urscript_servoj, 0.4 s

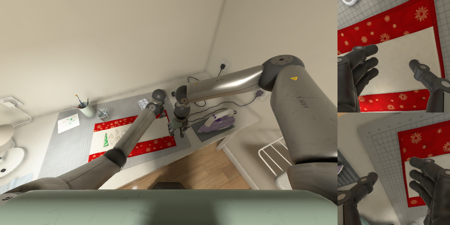R joints 95 17 -117 105 -63 -5 78, 473 -59 865, 6 1 -100, -14 99 0, 53, tips 0 -36 145, 23 34 146, 0 34 147, -23 34 146. L joints 28 2 -33 85 9 -105 102, 601 92 846, 17 18 -97, -14 -97 -20, 52, tips 0 35 145, 23 -34 146, 0 -34 146, -23 -34 147. Torso joints 768. Base. Head 0 52. Camera 131 -1 1487, 61 0 -79, 0 -100 0
servoj([1.6655, 0.3022, -2.0415, 1.8280, -1.1053, -0.0831, 1.3621]) # right
rq_move(148) # right
set_thumb([0.000, -0.036, 0.145]) # right
set_index([0.023, 0.034, 0.146]) # right
set_middle([0.000, 0.034, 0.147]) # right
set_ring([-0.023, 0.034, 0.146]) # right
servoj([0.4923, 0.0354, -0.5777, 1.4897, 0.1649, -1.8324, 1.7775]) # left
rq_move(150) # left
set_thumb([0.000, 0.035, 0.145]) # left
set_index([0.023, -0.034, 0.146]) # left
set_middle([0.000, -0.034, 0.146]) # left
set_ring([-0.023, -0.034, 0.147]) # left
set_torso([0.768])
set_base([0.000, 0.000, 0.0000])
set_head([-0.0004, 0.9069])

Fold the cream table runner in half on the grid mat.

servoj([1.5950, 0.1821, -2.0764, 1.7392, -1.0660, -0.0931, 1.3185]) # right
rq_move(149) # right
set_thumb([0.000, -0.035, 0.145]) # right
set_index([0.023, 0.035, 0.147]) # right
set_middle([0.000, 0.034, 0.146]) # right
set_ring([-0.023, 0.035, 0.147]) # right
servoj([0.5448, -0.1003, -0.4659, 1.2535, 0.2664, -1.7726, 1.8539]) # left
set_thumb([0.000, 0.036, 0.145]) # left
set_base([0.000, 0.000, 0.0002])
set_head([-0.0023, 0.9068])
